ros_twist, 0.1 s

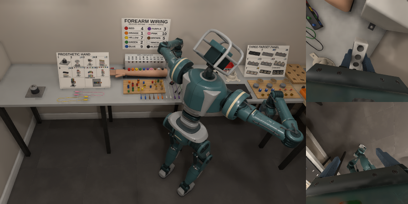R 290 -343 1023, 0 0 -100, -71 -70 0, 110. L 466 584 899, 0 0 -100, 49 87 0, 30. Base. Camera -983 -497 2120, 52 48 -71, 72 -69 6

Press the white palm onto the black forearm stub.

right_twist: {linear: {x: 0.000, y: 0.000, z: 0.000}, angular: {x: 0.00, y: 0.00, z: 0.00}}
right_gripper: {position: 0.110}
left_twist: {linear: {x: -0.033, y: -0.043, z: 0.155}, angular: {x: 0.00, y: 0.00, z: 0.00}}
left_gripper: {position: 0.001}
cmd_vel: {linear: {x: 0.000, y: 0.000}, angular: {z: 0.00}}
